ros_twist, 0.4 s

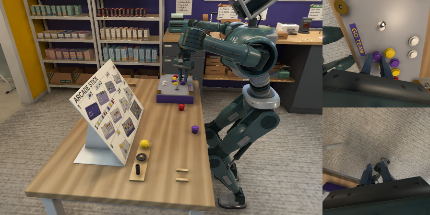R 310 -410 123, 0 0 -100, -79 -61 0, 25. L 367 24 85, 0 0 -100, 90 -43 0, 23. Base. Camera 378 1232 572, 8 -87 -49, -100 -10 0

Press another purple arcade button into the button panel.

right_twist: {linear: {x: 0.000, y: 0.000, z: 0.000}, angular: {x: 0.00, y: 0.00, z: 0.00}}
right_gripper: {position: 0.025}
left_twist: {linear: {x: 0.000, y: 0.000, z: -0.025}, angular: {x: 0.00, y: 0.00, z: 0.00}}
left_gripper: {position: 0.000}
cmd_vel: {linear: {x: 0.000, y: 0.000}, angular: {z: 0.000}}
